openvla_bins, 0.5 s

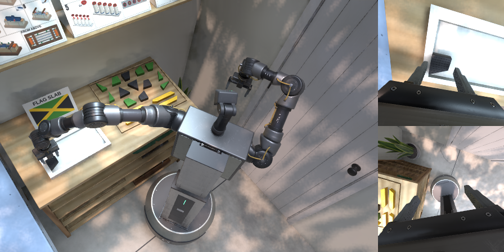R 284 -210 1741, -17 52 84, 92 39 -5, 110. L -731 168 1533, -17 52 84, 75 -48 45, 64. Base. Camera 1574, 17 -52 -84

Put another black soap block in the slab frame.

128 128 128 128 128 128 255 126 71 160 132 115 107 157 128 128 128
